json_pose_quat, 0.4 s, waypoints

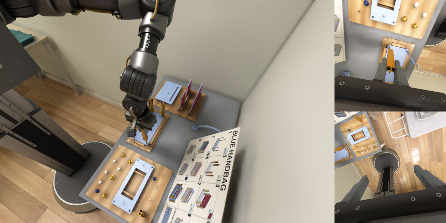R 337 -154 516, 0 0 -100, 0 -100 0, 110. L 435 272 151, 0 0 -100, -99 -12 0, 18. Camera 676 56 735, -29 50 -82, 85 53 2
{"right": {"position": [0.337, -0.154, 0.516], "rotation": [0.000, -1.000, 0.001, 0.000], "gripper": 0.110}, "left": {"position": [0.435, 0.272, 0.151], "rotation": [0.001, -0.749, 0.662, 0.001], "gripper": 0.018}}

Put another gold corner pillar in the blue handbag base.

{"right": {"position": [0.336, -0.153, 0.515]}, "left": {"position": [0.434, 0.272, 0.111], "rotation": [0.002, -0.752, 0.659, 0.000], "gripper": 0.000}}
